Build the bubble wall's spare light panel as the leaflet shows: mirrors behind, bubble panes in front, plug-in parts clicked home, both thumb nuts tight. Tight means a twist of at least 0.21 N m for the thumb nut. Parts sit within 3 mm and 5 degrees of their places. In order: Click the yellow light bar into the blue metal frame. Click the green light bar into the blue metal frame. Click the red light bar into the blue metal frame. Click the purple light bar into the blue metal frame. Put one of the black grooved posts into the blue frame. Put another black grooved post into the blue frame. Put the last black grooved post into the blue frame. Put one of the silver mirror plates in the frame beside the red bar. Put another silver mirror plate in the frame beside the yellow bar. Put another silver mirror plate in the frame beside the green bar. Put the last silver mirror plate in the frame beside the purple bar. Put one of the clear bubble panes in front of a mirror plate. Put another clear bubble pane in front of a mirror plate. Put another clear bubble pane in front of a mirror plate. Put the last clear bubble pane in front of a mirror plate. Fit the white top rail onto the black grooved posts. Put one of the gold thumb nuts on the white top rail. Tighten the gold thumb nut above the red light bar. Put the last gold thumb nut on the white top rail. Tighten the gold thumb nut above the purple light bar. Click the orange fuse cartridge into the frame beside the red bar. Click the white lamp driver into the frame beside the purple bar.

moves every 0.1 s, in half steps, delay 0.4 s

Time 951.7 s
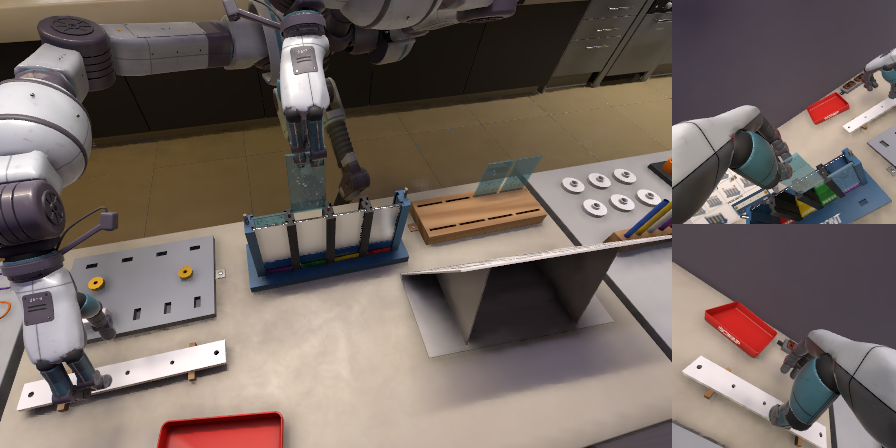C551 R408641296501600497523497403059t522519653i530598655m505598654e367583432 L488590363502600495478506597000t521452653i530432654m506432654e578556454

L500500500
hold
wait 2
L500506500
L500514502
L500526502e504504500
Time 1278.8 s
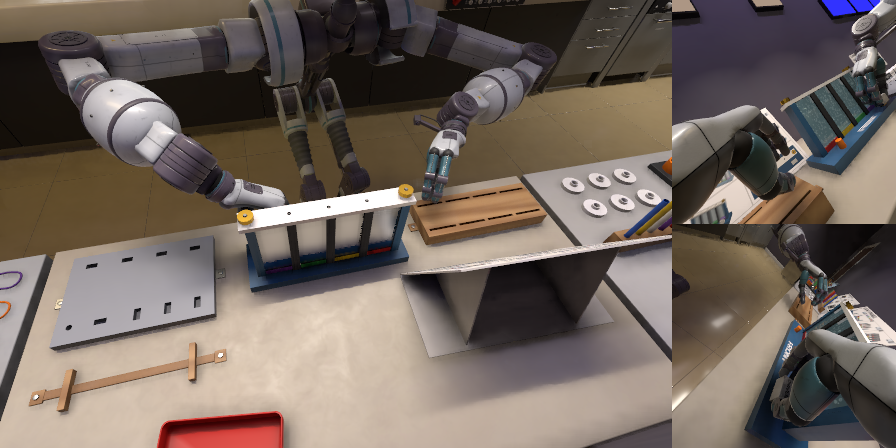C551 R466656369508598481597497524038t522529653i530587654m506588654e354595444 L560647397479573435522568570031t521468653i530417655m506416655e663631529

R498508498
R500510498
R500512498
R498516498
R498520498
R498522498500502500500
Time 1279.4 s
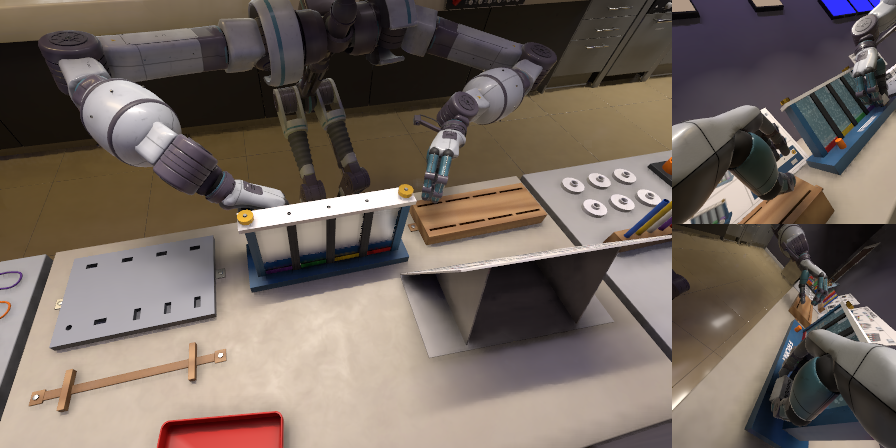C551 R466656369508598481597497524038t522529653i530587654m506588654e354595444 L560647397479573435522568570031t521468653i530417655m506416655e663631529

R498522500
R498524500500500500500
R498528498t503527492
R498532498
R498532500
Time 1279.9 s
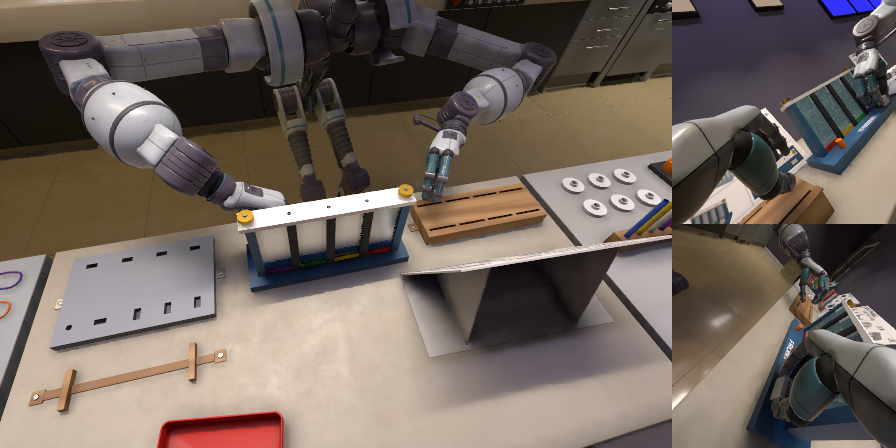C551 R466658369508598480597497523038t521530653i529587654m506588654e354595444 L560647397479573435522568570031t521468653i530417655m506416655e663631529

hold
R496532498
hold
R498532498
hold
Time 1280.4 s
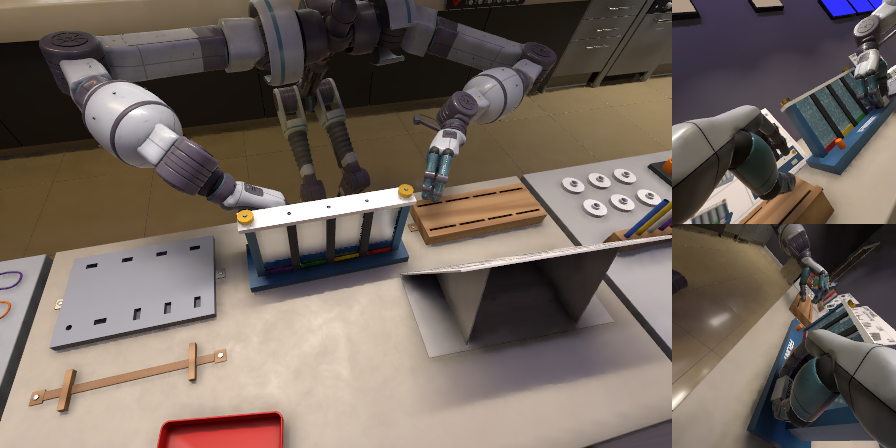C551 R466658369508598479597496523038t520529652i529587654m505588653e354596444 L560647398479573435522568570031t521468653i530417655m506416655e663631529

hold
R498526498t503521496i500486497m501495499
R498522498t503516497i500489498m500496499
R498516498t502512498i501492499m500498500
R498510498t502510499i501493499
R498506498t502508499i500494499m500499500
R498502498t501507499i500495499
Rt501506499
R500500498
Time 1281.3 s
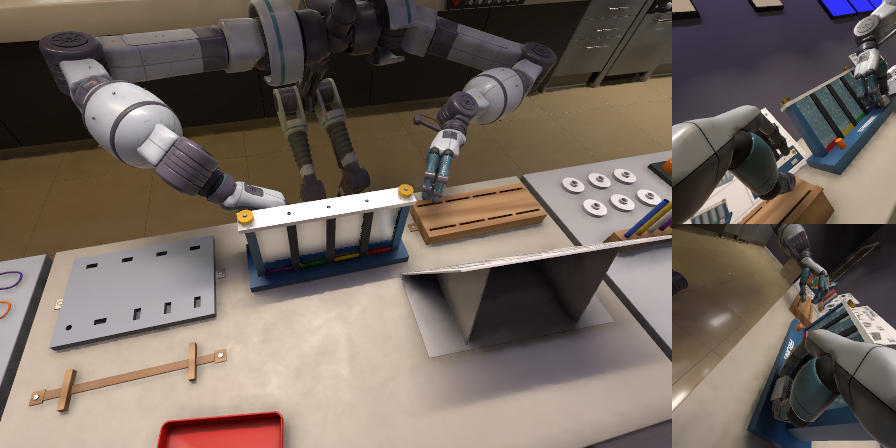C551 R466658369508598480597497523039t520529652i530588654m505589654e354596444 L560647397479573435522568570031t521468653i530417655m506416655e663631529

R500498498t501505500i500495500
R500496500
R500494500t500505500m501499500
hold
R500494500t500505499i500496499
hold
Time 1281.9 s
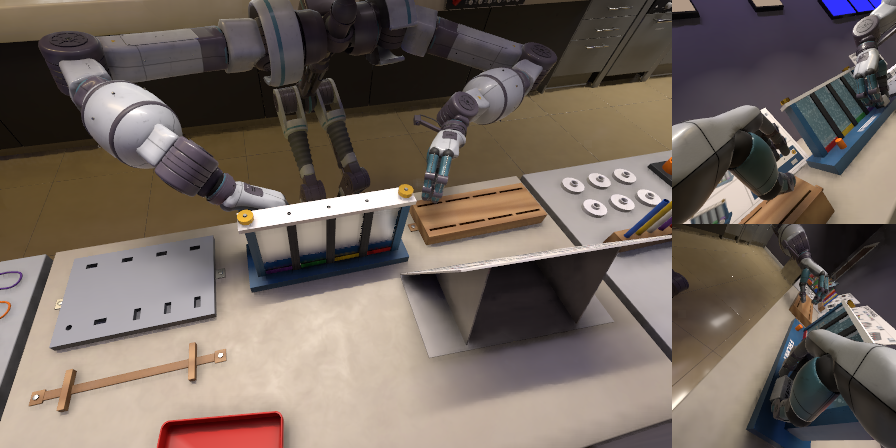C551 R466657369508598481597497524040t521528653i530589655m505590654e354595444 L560647397479573435522568570031t521468653i530417655m506416655e663631529

Rt500504499
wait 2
R500500500t500502500i500498500m500499500
Rt500501500i500501500m500501500
Rt500499500
Ri500501500m500501500
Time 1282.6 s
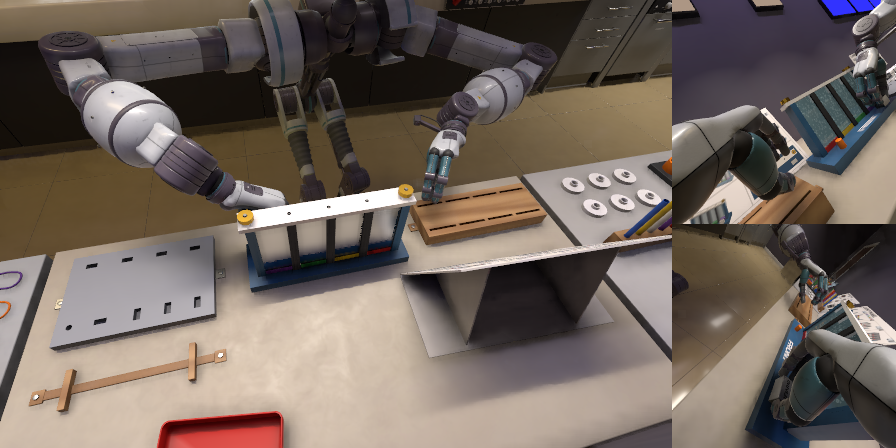C551 R466657369508598480597497524041t521527653i530589655m506590654e354595444 L560647397479573435522568570031t521468653i530417655m506416655e663631529

R500494502t500499500i500501500m500501500
R500486504t500499500i500501500m500502500
R498478506t500495500i500505500m500505500
R496472506t500492500i500508500m500508500
R496472508t500490500i500509500m500509500
R498474512
R498480512m500502500
R496484510
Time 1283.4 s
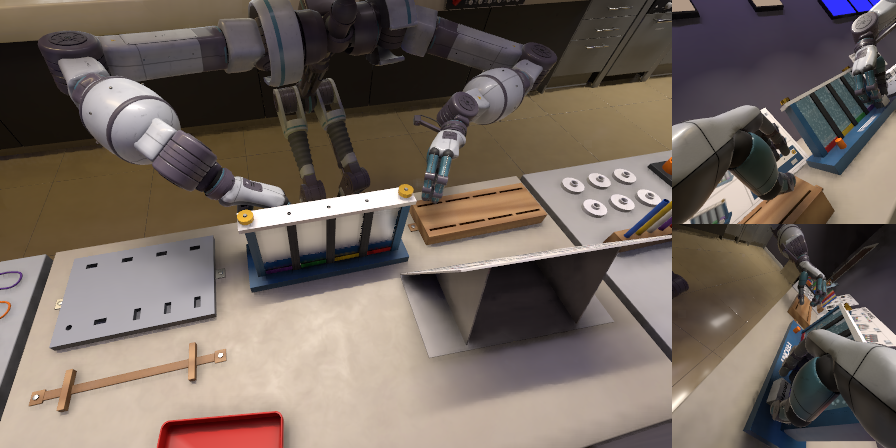C551 R466653370508598480597497524050t521524653i530593655m506595654e353595445 L560647397479573435522568570031t521468653i530417655m506416655e663631529

R498488508
R500492506
R500496504
hold
hold
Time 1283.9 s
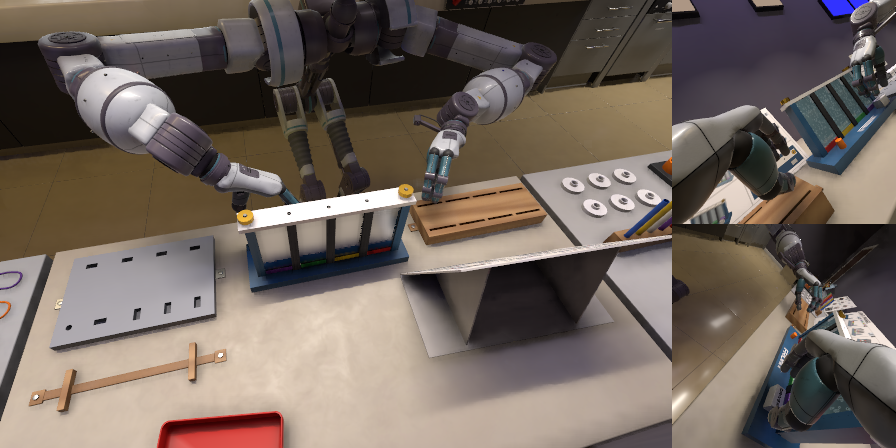C551 R465647373508598480597497523065t521515653i530601655m506602654e352596447 L560647397479573435522568570031t521468653i530417655m506416655e663631529

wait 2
R494492508t500497500i500503500m500502500 L500492506t500502500i500497500m500497500
R488482518t500498500i500502500m500501500 L500484514t500501500i500498500m500498500
R478472528t500496500i500504500m500504500 L500472526t500505500i500495500m500496500
R470466536t500499500i500501500m500502500 L500462534t500502500i500499500m500499500
R465460542t500496500i500504500m500504500 L499454540t500504500i500496500m500496500e510462526
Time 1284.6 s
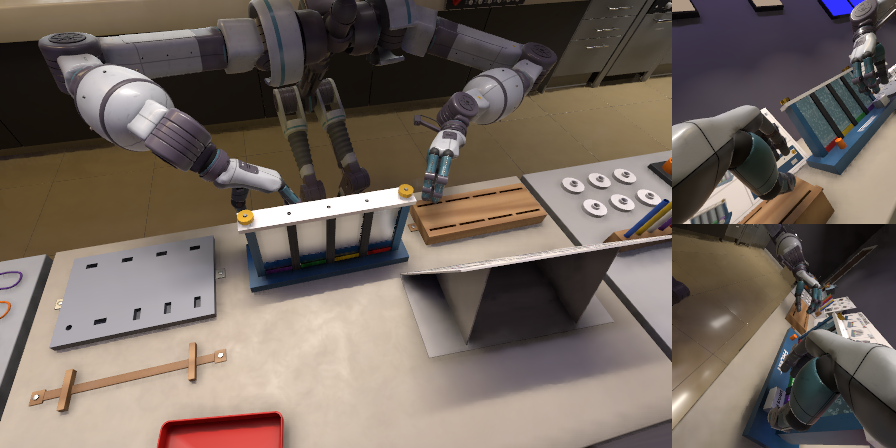C551 R464646374508598480597497524065t521515653i530601655m506601654e351597448 L560647397479573435522568570031t521468653i530417655m506416655e663631529

R463454546t500498500i500502500m500502500 L495450542t500501500i500499500m500499500e510458526
R463450546t500495500i500505500m500505500 L495452544t500504500i500496500m500496500
R465450544t500498500i500502500m500502500 L497454542t500501500i500499500m500499500
R469452544t500495500i500505499m500504500 L499456540t500504500i500496500m500496500
R471458542t500493500i500507499m500507500 L499462540t500502500i500499500m500499500
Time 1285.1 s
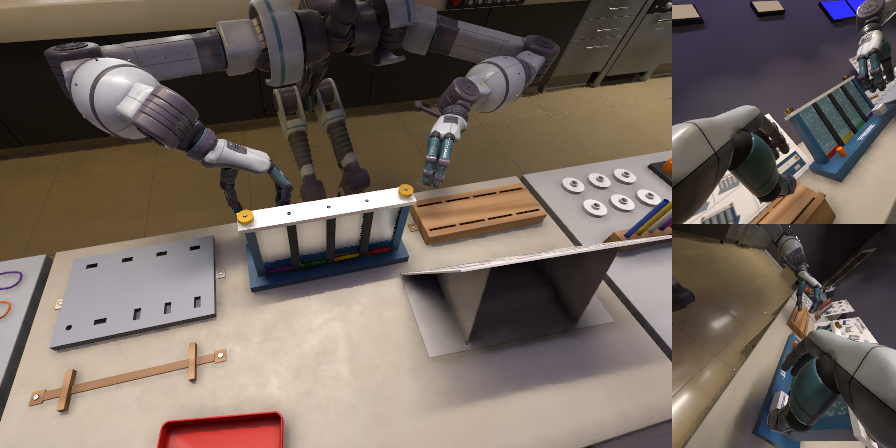C551 R458638381508598480597496523073t521512654i530605655m506605654e347605454 L560639404479573435522568569039t521472653i530412655m506412655e665625534

R476466534t500490500i500509500m500510500 L500468532t500505500i500496500m500496500
R482474524t500489500i500510500m500511500e496506510 L502474524t501507500i500494500m500494500
R488484514t500489500i499506501m500510500 L502482516t501510500i500491500m500491500
R494490508t500490499i500510499m500510500 L502490510t500511500i500490500m500490500
Rt501492499i500508499m500508500 L502496504t500511500i500489500m500489500
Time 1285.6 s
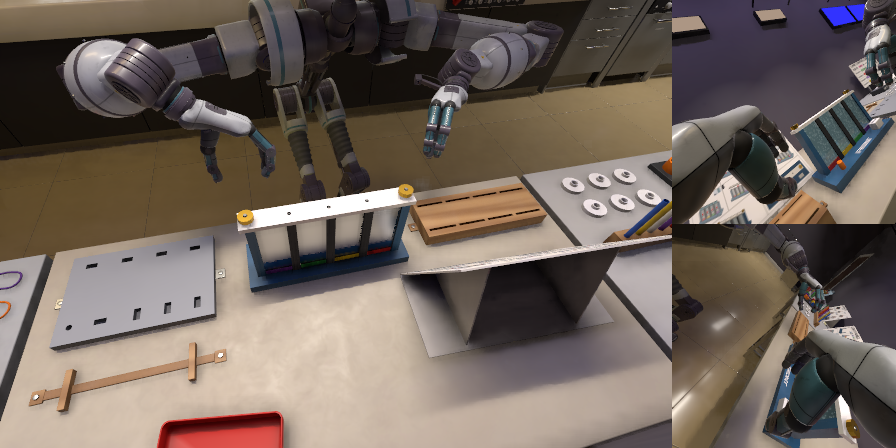C551 R448625394509598480597496524090t521503654i530614654m506613655e343618462 L559626417479573435522568570047t521476653i530408655m506408655e667616543

Lt500511500i500489500m500489500
Lt500511500i500489500m500489500
Lt500511500i499489500m500489500
Lt500511500i499489500m500489500
Lt500510500i500491500m500489500
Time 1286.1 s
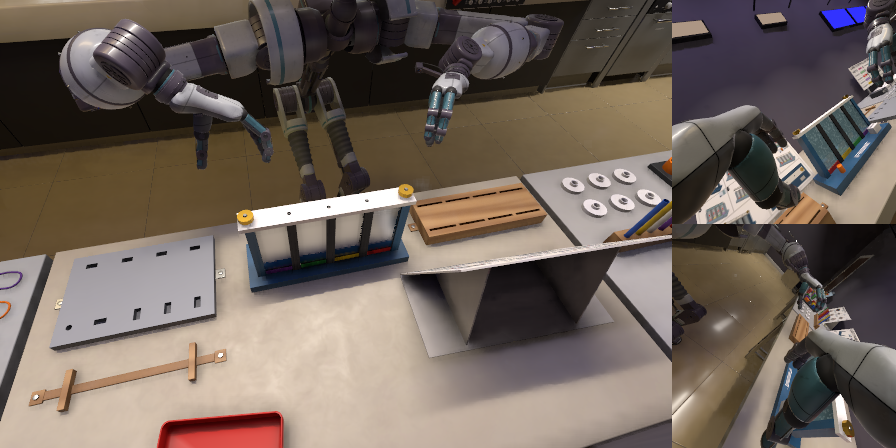C551 R446621397508598480597497524119t521487652i530629654m506629655e342618463 L560622420479573435522568570077t521491653i530393655m506393655e667614546

Lt500510498i500492499m500490499
Li500494499m500493500
Lt500504499m500496500
hold
hold
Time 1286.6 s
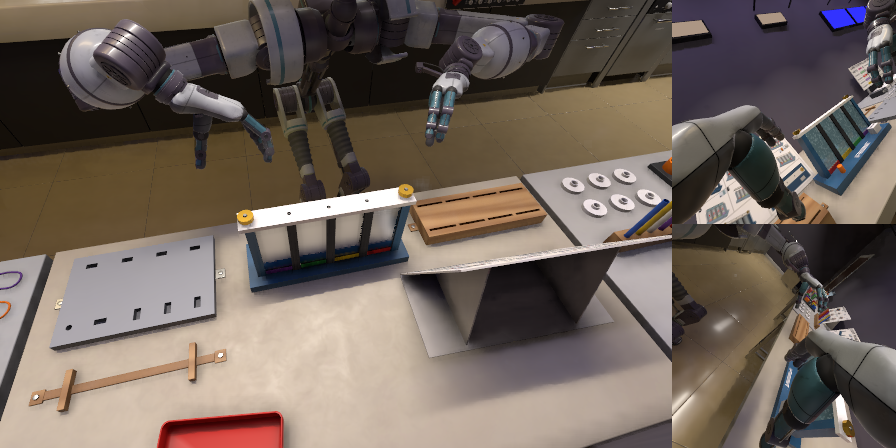C551 R446621397508598480597497524119t522486652i530629654m506630655e342618463 L560622420479573435522568570110t521507653i530376655m506377655e667614545

hold
hold
hold
hold
hold
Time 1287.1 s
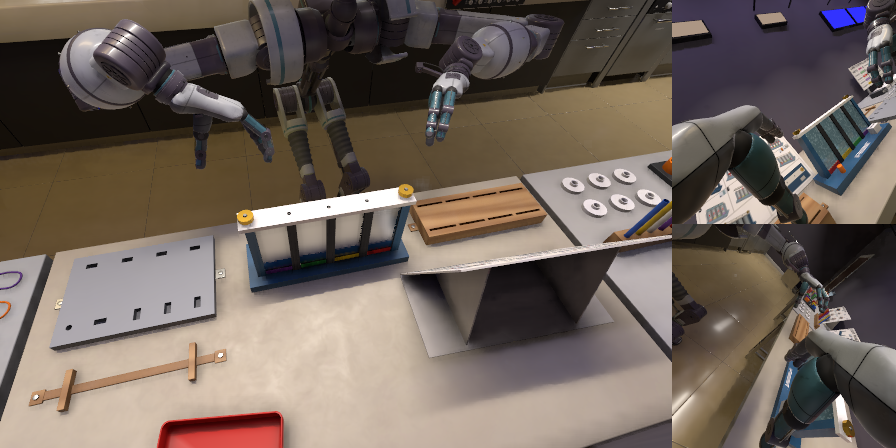C551 R446621397508598480597497524119t522486652i530629654m506630655e342618463 L560622420479573435522568570119t521514652i530370654m505370655e667614545

hold
hold
hold
hold
hold
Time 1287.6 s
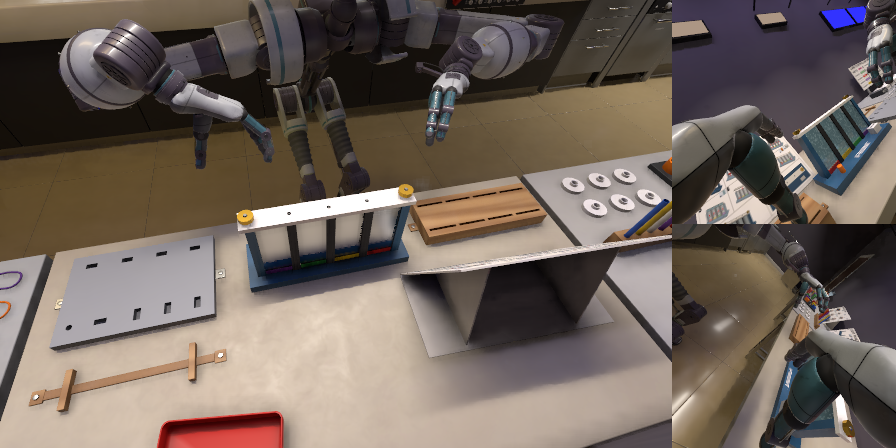C551 R446621397508598480597497524119t522486652i530629654m506630655e342618463 L560622420479573435522568570119t521514652i530370654m505370655e667614545

hold
hold
hold
hold
hold
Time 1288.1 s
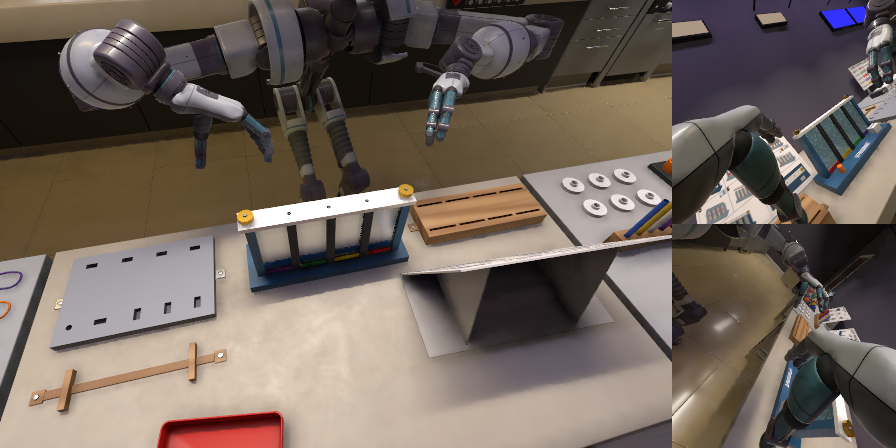C551 R446621397508598480597497524119t522486652i530629654m506630655e342618463 L560622420479573435522568570119t521514652i530370654m505370655e667614545

done
